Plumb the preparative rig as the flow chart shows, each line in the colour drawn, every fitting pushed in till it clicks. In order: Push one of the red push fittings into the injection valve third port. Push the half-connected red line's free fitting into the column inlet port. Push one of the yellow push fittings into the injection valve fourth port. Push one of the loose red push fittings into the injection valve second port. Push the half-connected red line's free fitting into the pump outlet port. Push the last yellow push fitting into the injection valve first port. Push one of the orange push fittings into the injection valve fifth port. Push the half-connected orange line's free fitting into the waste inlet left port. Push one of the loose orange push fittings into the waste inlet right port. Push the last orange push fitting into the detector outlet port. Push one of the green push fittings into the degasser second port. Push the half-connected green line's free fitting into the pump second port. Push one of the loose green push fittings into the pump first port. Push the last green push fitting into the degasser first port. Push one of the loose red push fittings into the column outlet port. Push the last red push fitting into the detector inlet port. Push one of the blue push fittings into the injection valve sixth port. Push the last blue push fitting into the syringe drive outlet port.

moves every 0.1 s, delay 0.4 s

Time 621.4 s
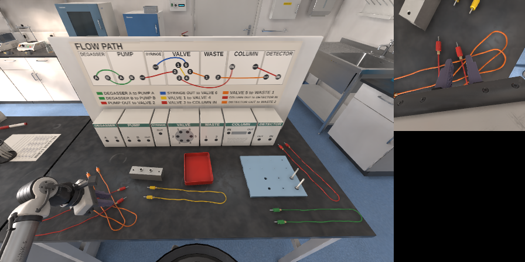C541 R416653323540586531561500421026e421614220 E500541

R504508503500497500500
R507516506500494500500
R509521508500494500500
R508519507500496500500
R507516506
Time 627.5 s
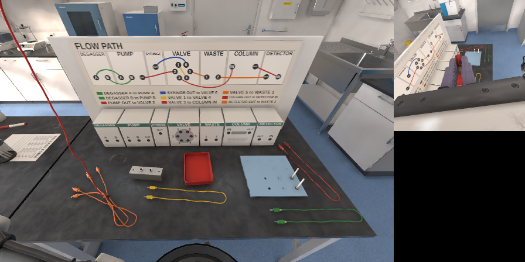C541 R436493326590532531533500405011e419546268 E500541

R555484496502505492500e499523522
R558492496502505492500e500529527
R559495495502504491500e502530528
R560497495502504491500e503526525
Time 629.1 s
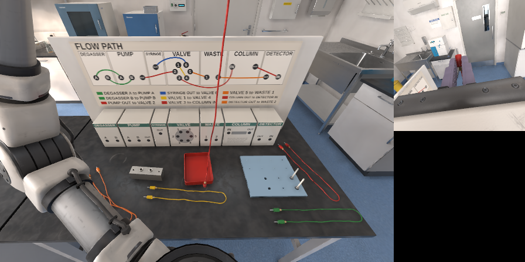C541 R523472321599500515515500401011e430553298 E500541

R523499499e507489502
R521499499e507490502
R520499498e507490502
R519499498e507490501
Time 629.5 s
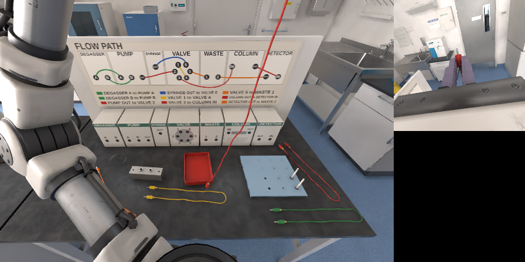C541 R540471319599500515515500401011e435546300 E500541

R519499499e507490501
R512499499
hold
R500500500
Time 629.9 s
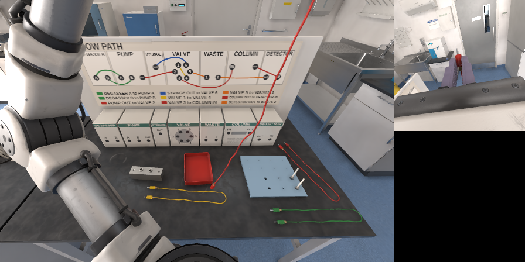C541 R549471319599500515515500401011e438542301 E500541

hold
hold
hold
hold
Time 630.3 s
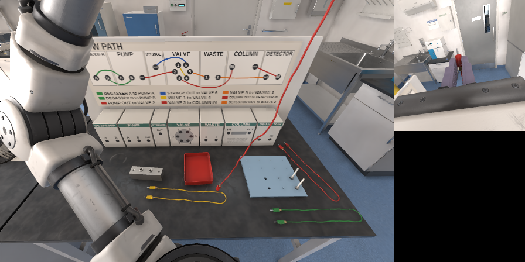C541 R553471318599500515515500401011e439541301 E500541

hold
hold
hold
hold
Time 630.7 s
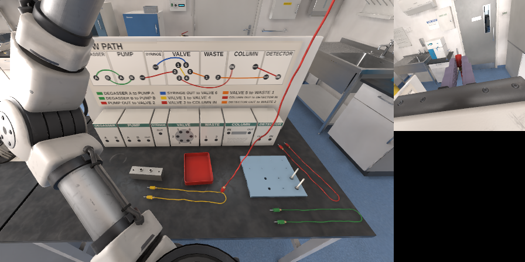C541 R553471319599500515515500401011e439541301 E500541

hold
hold
hold
hold
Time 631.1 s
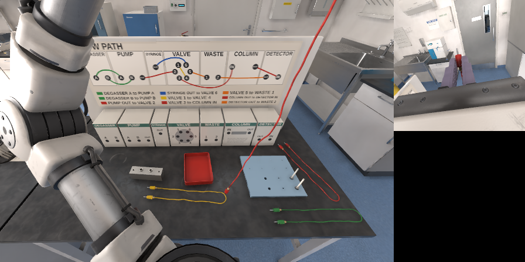C541 R553471319599500515515500401011e439541301 E500541

hold
hold
hold
hold
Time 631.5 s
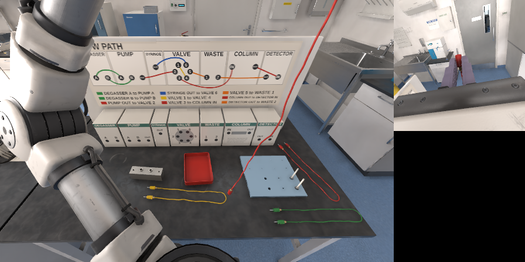C541 R553471319599500515515500401011e439541301 E500541

hold
hold
hold
hold
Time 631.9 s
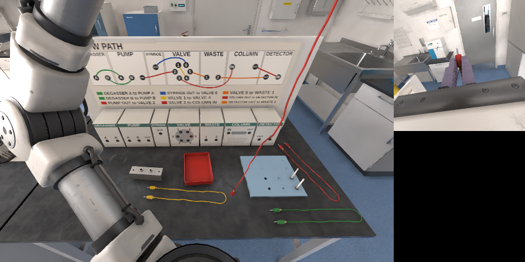C541 R553471319599500515515500401011e439541301 E500541

hold
hold
hold
hold
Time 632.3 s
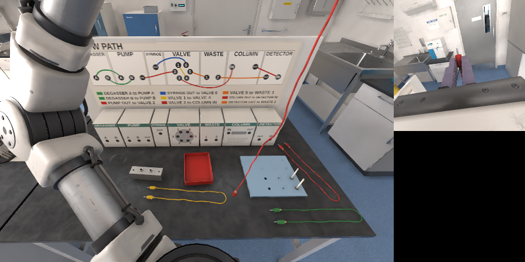C541 R553471319599500515515500401011e439541301 E500541

hold
hold
hold
hold
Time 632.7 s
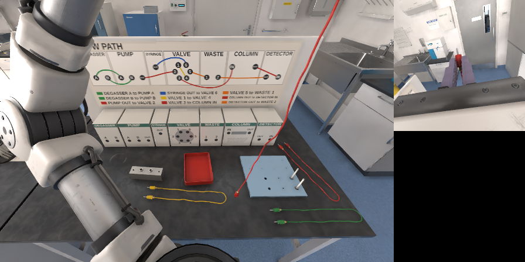C541 R553471319599500515515500401011e439541301 E500541

hold
hold
hold
hold
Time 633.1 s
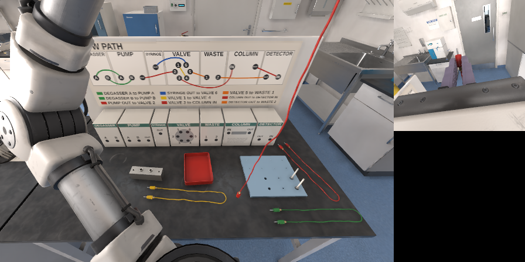C541 R553471319599500515515500401011e439541301 E500541

hold
hold
hold
hold
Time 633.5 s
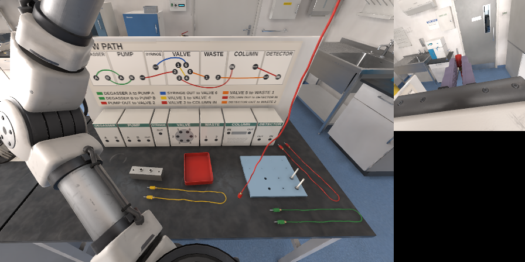C541 R553471319599500515515500401011e439541301 E500541

hold
hold
hold
hold
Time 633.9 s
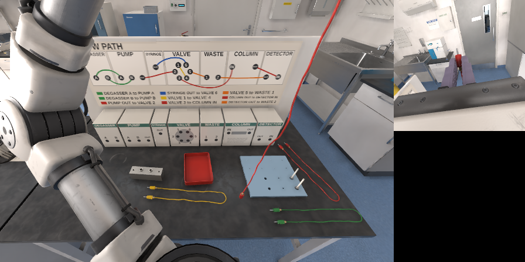C541 R553471319599500515515500401011e439541301 E500541

hold
hold
hold
hold
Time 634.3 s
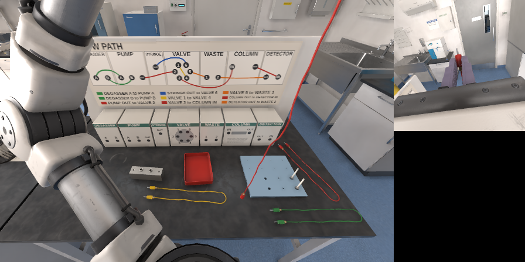C541 R553471319599500515515500401011e439541301 E500541

hold
hold
hold
hold
